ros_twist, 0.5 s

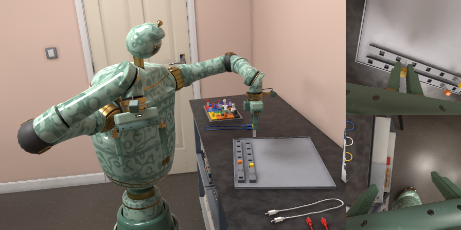R 368 -423 300, 23 -19 -95, -62 -78 1, 110. L 448 270 127, 0 -1 -100, 49 -87 1, 12. Base. Camera 887 -1104 702, -49 80 -33, 86 49 -9

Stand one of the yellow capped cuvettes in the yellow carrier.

right_twist: {linear: {x: 0.000, y: 0.000, z: 0.000}, angular: {x: 0.00, y: 0.00, z: 0.00}}
right_gripper: {position: 0.110}
left_twist: {linear: {x: -0.113, y: 0.255, z: -0.001}, angular: {x: 0.00, y: -0.01, z: 0.53}}
left_gripper: {position: 0.000}
cmd_vel: {linear: {x: 0.000, y: 0.000}, angular: {z: 0.000}}
